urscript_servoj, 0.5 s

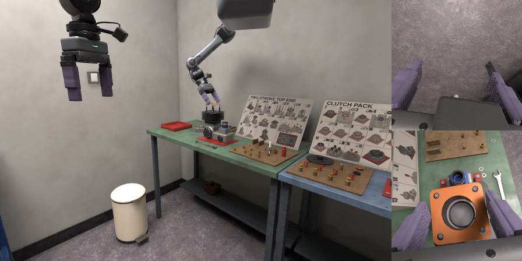R joints 57 69 -99 92 -77 17 138, 212 -403 243, -56 30 -77, 48 87 -1, 77. L joints 8 84 -22 117 -80 -12 117, 325 458 361, 0 0 -100, 0 -100 0, 94. Torso joints 700. Base. Camera -71 882 403, 29 -92 -25, -96 -29 -1
servoj([0.9909, 1.1956, -1.7197, 1.6023, -1.3469, 0.2951, 2.4071]) # right
rq_move(46) # right
servoj([0.1418, 1.4679, -0.3883, 2.0411, -1.3967, -0.2015, 2.0506]) # left
rq_move(0) # left
set_torso([0.700])
set_base([0.000, 0.000, 0.0000])

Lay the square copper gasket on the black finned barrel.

servoj([0.9808, 1.1850, -1.7224, 1.5870, -1.3365, 0.2931, 2.4015]) # right
rq_move(73) # right
set_base([0.000, 0.000, 0.0002])
